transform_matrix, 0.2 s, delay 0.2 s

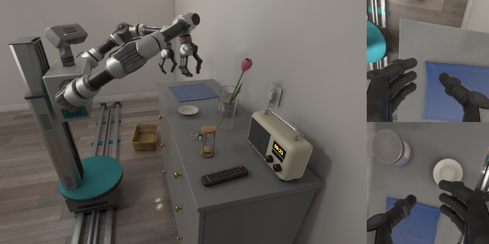R 667 -278 1035, 18 -21 -96, -97 -22 -14, 36, tips 0 -28 145, 23 26 146, 0 26 147, -23 26 146. L 624 105 936, 0 0 -100, 100 0 0, 35, tips 0 27 145, 23 -26 146, 0 -26 146, -23 -26 146. Base. Camera 303 -1292 1375, 25 82 -51, 96 -29 0
right matrix: 0.186 -0.965 0.185 0.667 -0.952 -0.223 -0.208 -0.278 0.242 -0.137 -0.961 1.035; gripper: 0.036; thumb: 0.000 -0.028 0.145; index: 0.023 0.026 0.146; middle: 0.000 0.026 0.147; ring: -0.023 0.026 0.146
left matrix: -0.003 1.000 -0.003 0.624 1.000 0.003 0.002 0.105 0.002 -0.003 -1.000 0.936; gripper: 0.035; thumb: 0.000 0.027 0.145; index: 0.023 -0.026 0.146; middle: 0.000 -0.026 0.146; ring: -0.023 -0.026 0.146
base: 0.000 0.000 0.000

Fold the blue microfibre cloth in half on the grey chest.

right matrix: 0.018 -1.000 0.018 0.653 -1.000 -0.019 -0.020 -0.205 0.020 -0.017 -1.000 0.983; gripper: 0.035; thumb: 0.000 -0.028 0.144; middle: 0.000 0.026 0.146
left matrix: -0.003 1.000 -0.001 0.626 1.000 0.003 -0.001 0.081 -0.001 -0.001 -1.000 0.916; gripper: 0.036
